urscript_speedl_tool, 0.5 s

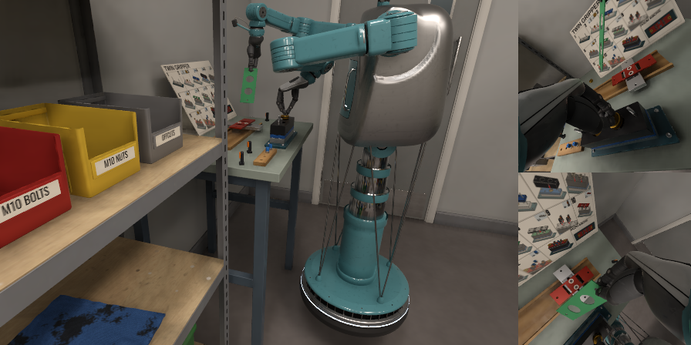R -30 113 1423, -8 84 -54, 12 55 83, 0, tips 16 43 123, 24 47 125, 6 49 124. L 111 248 1268, -9 100 0, 100 9 4, 0, tips 16 -38 124, 24 -52 126, 6 -51 125. Base. Camera 1210, 1 37 93, 100 -3 0

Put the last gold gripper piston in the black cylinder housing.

speedl(in_tool([0.000, 0.000, 0.000, 0.00, 0.00, 0.00]), a=5) # right
rq_move(255) # right
set_thumb([0.000, 0.000, 0.000]) # right
set_index([0.000, 0.000, 0.000]) # right
set_middle([0.000, 0.000, 0.000]) # right
speedl(in_tool([0.000, 0.001, 0.008, 0.00, 0.00, 0.00]), a=5) # left
rq_move(255) # left
set_thumb([0.000, 0.000, 0.000]) # left
set_index([0.000, 0.000, 0.000]) # left
set_middle([0.000, 0.000, 0.000]) # left
set_base([0.000, 0.000, 0.000])
